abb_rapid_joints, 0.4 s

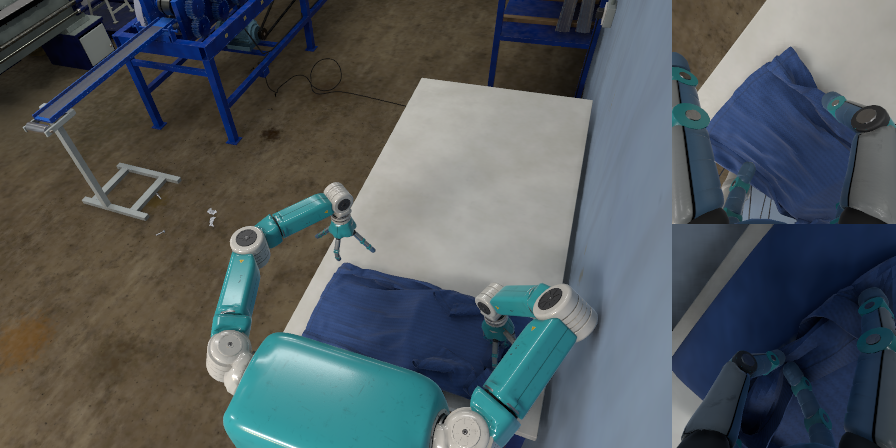R joints 105 49 -131 100 -80 52 151, 456 -302 75, 0 -22 -98, 1 98 -22, 3, tips 0 -8 123, 84 0 117, 0 8 123, -90 0 114. L joints 84 41 -71 64 -90 91 39, 581 217 198, 0 0 -100, 100 -2 0, 92, tips 0 53 124, 95 0 109, 0 -52 123, -95 0 109. Torso joints 467. Base. Camera -335 -261 1425, 59 32 -74, 37 -92 -11
T_ROB_R: MoveAbsJ [104.6,48.7,-130.6,100.0,-80.1,51.5,151.3], vmax, fine, tool0;
T_ROB_R: g_MoveTo 2.8;
T_ROB_R: Set_thumb [0.0,-8.1,122.9];
T_ROB_R: Set_index [84.1,0.0,117.2];
T_ROB_R: Set_middle [0.0,8.1,122.6];
T_ROB_R: Set_ring [-89.7,0.0,114.0];
T_ROB_L: MoveAbsJ [84.2,40.8,-70.7,64.0,-89.6,91.2,38.7], vmax, fine, tool0;
T_ROB_L: g_MoveTo 92.0;
T_ROB_L: Set_thumb [0.0,53.3,123.6];
T_ROB_L: Set_index [95.3,0.0,109.5];
T_ROB_L: Set_middle [0.0,-52.2,123.5];
T_ROB_L: Set_ring [-95.3,0.0,109.4];
Set_torso [467.3];
Set_base [0.0,0.0,0.0];

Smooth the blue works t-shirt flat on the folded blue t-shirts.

T_ROB_R: MoveAbsJ [104.8,48.1,-129.4,99.8,-80.5,54.3,152.4], vmax, fine, tool0;
T_ROB_R: g_MoveTo 7.1;
T_ROB_R: Set_thumb [0.0,-12.1,123.0];
T_ROB_R: Set_index [90.1,0.0,112.8];
T_ROB_R: Set_middle [0.0,12.8,122.8];
T_ROB_R: Set_ring [-92.5,0.0,111.6];
T_ROB_L: g_MoveTo 91.9;
T_ROB_L: Set_thumb [0.0,53.4,123.6];
T_ROB_L: Set_index [97.1,0.0,108.3];
T_ROB_L: Set_middle [0.0,-51.9,123.4];
T_ROB_L: Set_ring [-96.9,0.0,107.9];
